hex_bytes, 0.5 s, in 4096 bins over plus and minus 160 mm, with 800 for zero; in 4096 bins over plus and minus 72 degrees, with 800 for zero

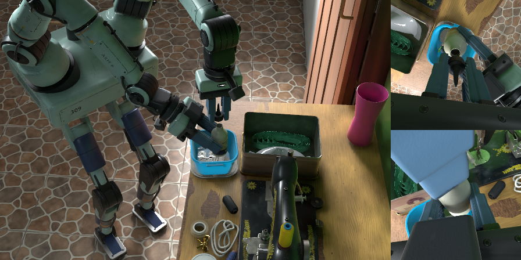R 40 908 883, 80 54 -24, -29 0 -96, 38. L 38 824 888, 0 100 0, -98 0 -22, 23. Camera 1041, -1 70 71, 100 2 0

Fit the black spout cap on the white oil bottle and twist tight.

800800801800800800B8F8517EF87B800800800E5B
